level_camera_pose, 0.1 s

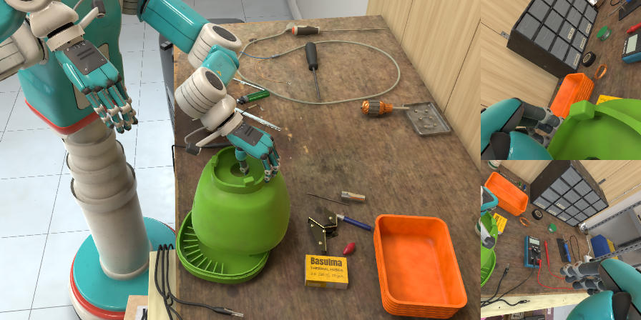R -167 381 468, 0 100 0, 78 0 -63, 63, tips 10 -8 81, 14 69 82, 3 70 83, -8 70 80, -19 69 68. L 29 560 515, 19 98 -9, -87 21 45, 24, tips 10 -8 82, 13 -42 83, 3 -42 83, -8 -39 80, -18 -37 72. Camera 728, 0 71 70, 100 1 0
R458595367500600500578500437063t500500500i500500500m500500500r500500500l500500500 L507640379519598491413521545024t500500500i500500500m500500500r500500500l500500500

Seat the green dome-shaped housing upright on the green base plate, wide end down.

L501640373519598490414521546009t499483496i501509497m500507497r500501499
